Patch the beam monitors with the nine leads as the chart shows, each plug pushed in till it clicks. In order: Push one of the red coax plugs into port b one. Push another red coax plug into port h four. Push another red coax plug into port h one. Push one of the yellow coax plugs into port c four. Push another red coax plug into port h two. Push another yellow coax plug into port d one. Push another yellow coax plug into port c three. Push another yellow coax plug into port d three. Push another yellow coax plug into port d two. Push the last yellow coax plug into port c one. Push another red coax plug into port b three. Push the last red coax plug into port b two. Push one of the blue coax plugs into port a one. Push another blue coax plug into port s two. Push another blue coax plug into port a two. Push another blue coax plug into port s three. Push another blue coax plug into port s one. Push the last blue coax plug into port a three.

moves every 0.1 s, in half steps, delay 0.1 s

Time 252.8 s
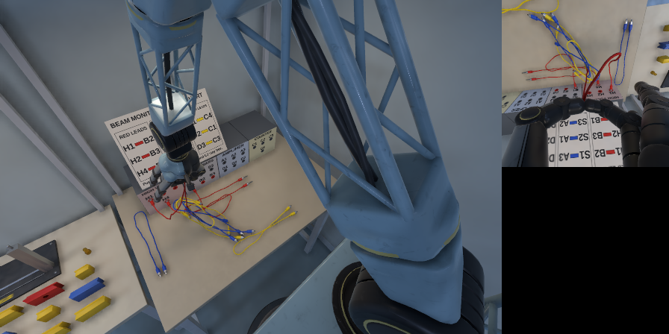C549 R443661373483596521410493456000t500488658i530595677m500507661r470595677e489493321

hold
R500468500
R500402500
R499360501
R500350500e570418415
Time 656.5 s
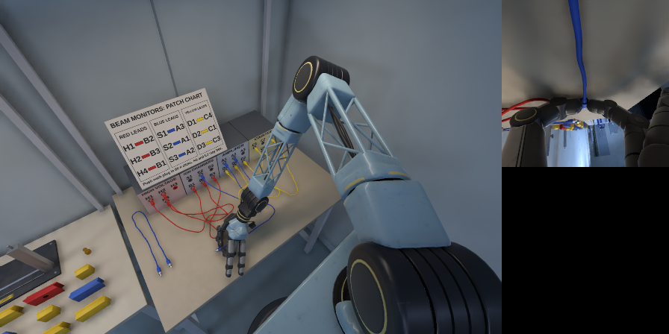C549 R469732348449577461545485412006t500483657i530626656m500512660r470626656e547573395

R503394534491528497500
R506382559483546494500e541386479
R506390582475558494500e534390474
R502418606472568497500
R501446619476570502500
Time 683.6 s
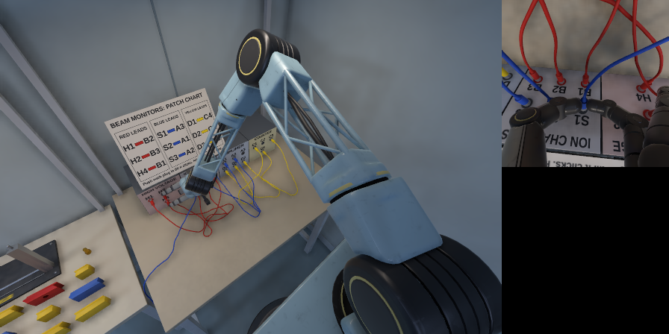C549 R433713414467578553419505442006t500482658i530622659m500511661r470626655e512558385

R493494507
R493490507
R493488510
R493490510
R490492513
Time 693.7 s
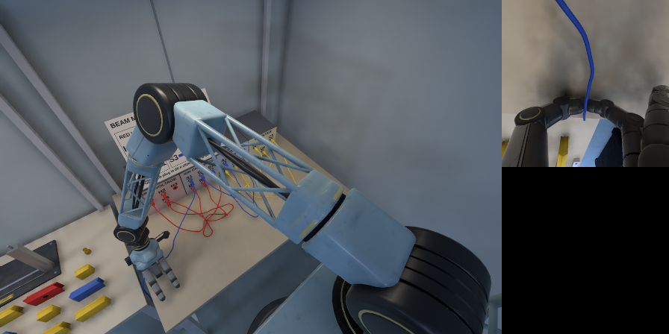C549 R404736326500598481572487432000t500488658i530619662m500507661r470622660e461568351

R501504499t500504497i500505496m500491494r500501499
Rt500510493i500501499m500481487r500498502
R500502500t500515490i500497502m500474481r500494505
Ri500493506r500492506
Rt500514492i500494505m500476483r500492506
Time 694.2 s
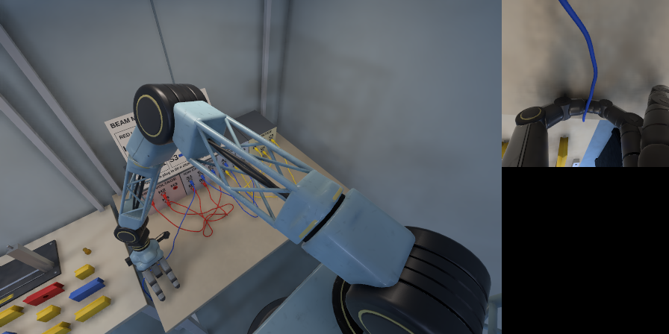C549 R404737326500598481572486432000t500490656i530613667m500505659r470613667e461568351

R500502500t500511494i500495503m500480486r500493505
Rt500508496i500494504m500484490r500496503
R501504499t500506497m500487492r500498501
Rt500508496m500485490
R500502500t500510495i500501499m500482488r500501499
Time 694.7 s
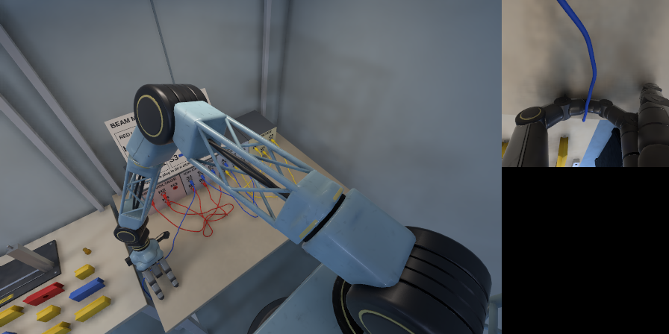C549 R404737326500598481572486432000t500489656i530606672m500506660r470606672e461569351

Rt500511494m500480486r500498501
Rt500513493m500478484r500497502
Rt500514492m500476482r500496502
hold
hold
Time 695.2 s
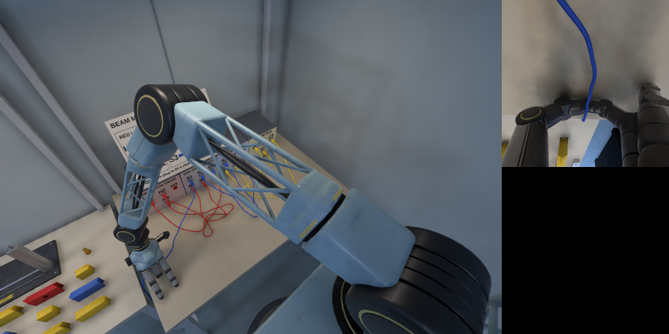C549 R404737326501598480572486432000t500490656i530605672m500506660r470602673e461569351

R500484500i500503498r500497501
R501466501
R507440504r500496502
R518426507r500496502
R524414515r500496502
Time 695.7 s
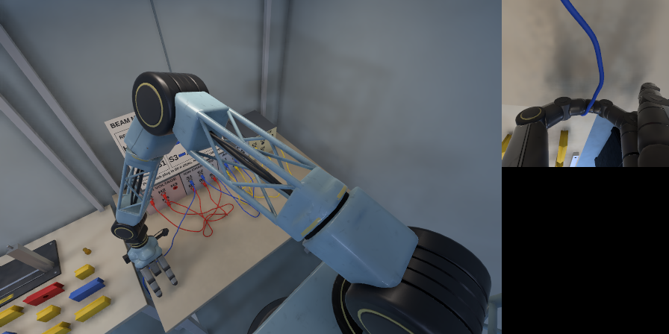C549 R406726327500598481572487431000t500490656i530604673m500506660r470598675e464559351

R530412518
R533410521499500499500
R535410521r500499500
R540412522r500499500
R544418524
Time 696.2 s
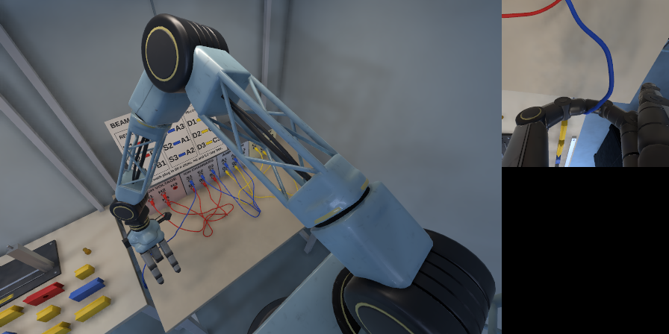C549 R415702332500598481572487431000t500490656i530604673m500506660r470595676e476538355

R554430528
R569446532e561442515
R584472535
R589492535t500513493i500503498m500477484r500499500
R591512536t500511494m500479486
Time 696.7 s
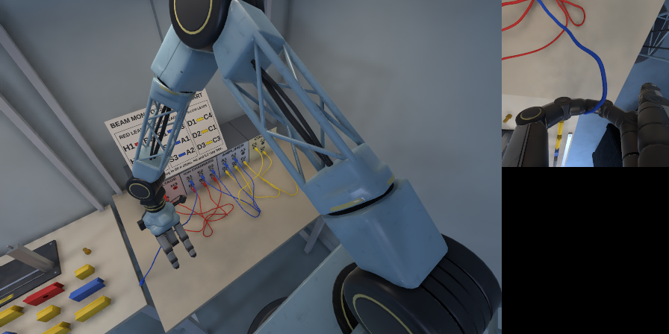C549 R432693340500598481572487431000t500490656i530604673m500506660r470594676e491525359

R589520538t500508496i500501499m500484490r500497501
R586528535t500506498i500502499m500488493
R585534533i500503498r500499501
R585540533t500507496i500505497m500486491r500501500
R584542532t500507496m500487491
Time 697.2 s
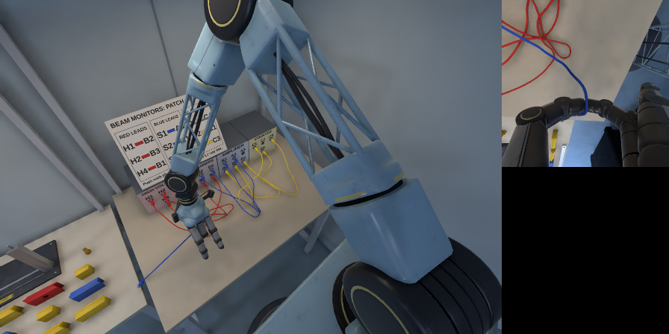C549 R456701349500598480572486432000t500489657i530605673m500506661r470593677e502527367

R579546531m500487492
R577552528r500501499
R577554528i500501499m500486491
R579552531m500487492
R579550531r500501500e524534527
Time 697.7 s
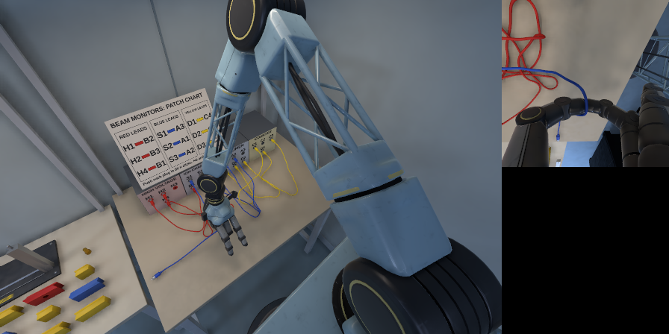C549 R476714357500598480572486432000t500489657i530604673m500506661r470594676e510535376

R578550529t500508496m500485490e526534525
R568546525t500510495m500482488e523532523
R557538522t500507497m500487492r500499501e530528524
R543526517t500507496m500486491r500499500e530524521
R528518511e520516514
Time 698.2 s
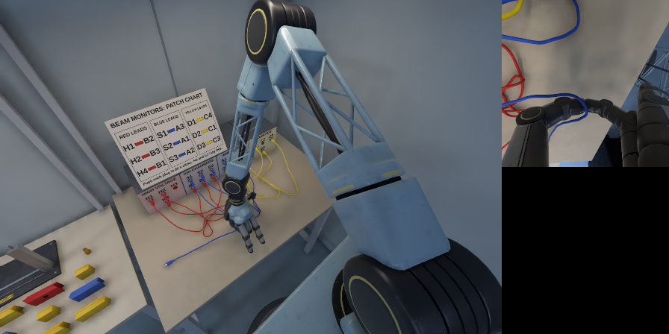C549 R491724363500598480572486432000t500489657i530603674m500506661r470593677e518543382

R514508506t500506497m500487492e507506504
Rr500501500e500500500
hold
R500500500
hold
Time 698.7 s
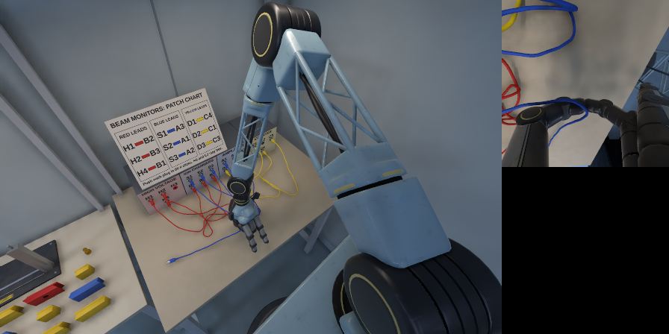C549 R492725363500598480572486432000t500489657i530603674m500506661r470594677e519544383

hold
hold
hold
hold
hold
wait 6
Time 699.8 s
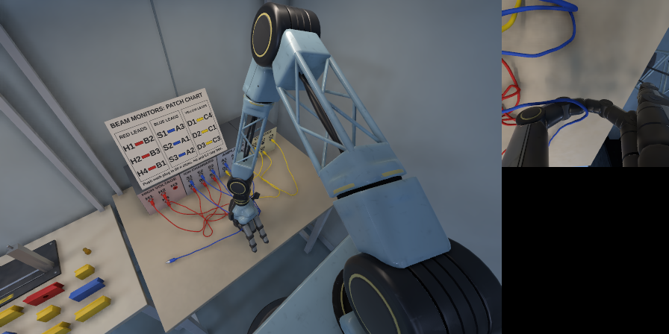C549 R492725363500598480572486432000t500489657i530603674m500506661r470594677e519544383

Ri500504498m500488492r500501499
Rt500498499i500506496m500498495r500509495
Rt500486501i500512492m500514499r500522487
Rt500479501i500516488m500523499r500522487
Rt500480501i500512491m500523501r500516489
Rt500487501r500512490
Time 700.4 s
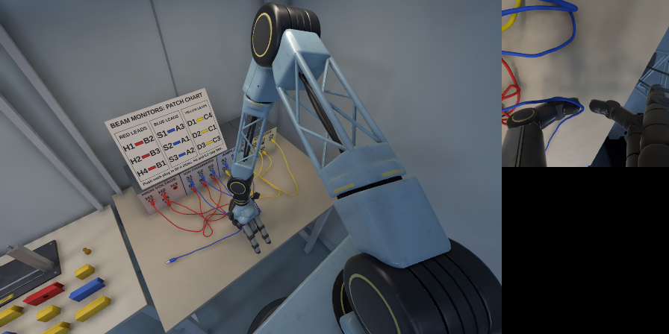C549 R492725363500598480572486432029t500473658i530617663m500525660r470616664e519544383

Ri500505496r500508493
Ri500505495
Rt500499500i500505496
Ri500505496
Rr500501500
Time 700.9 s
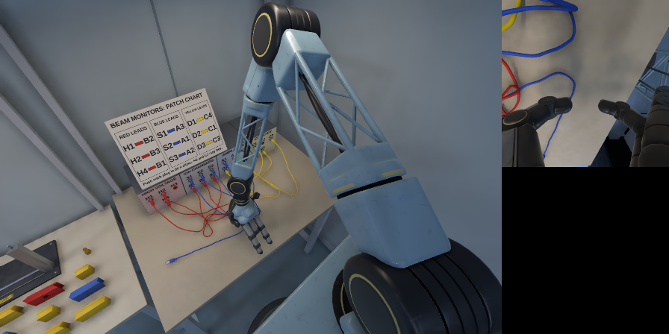C549 R492725363500598480572486432042t500467658i530624658m500531660r470624657e519544383

Ri500501498
R499500501i500501499
R493502510i500502498
R487502521i500505496
R482500530i500504497
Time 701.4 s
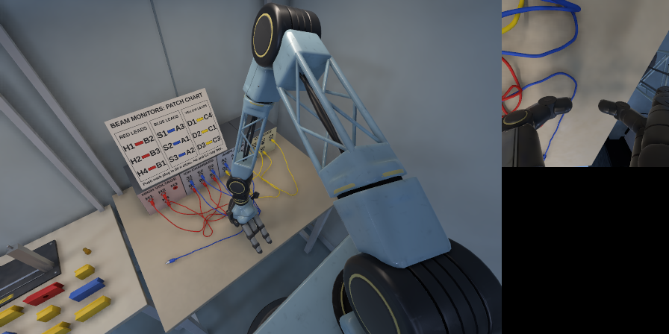C549 R490725366501598480571486432042t500467658i530624658m500531660r470625657e520545384

R479494530i500502498
R480482523
R487472516
R492468509
R497474503
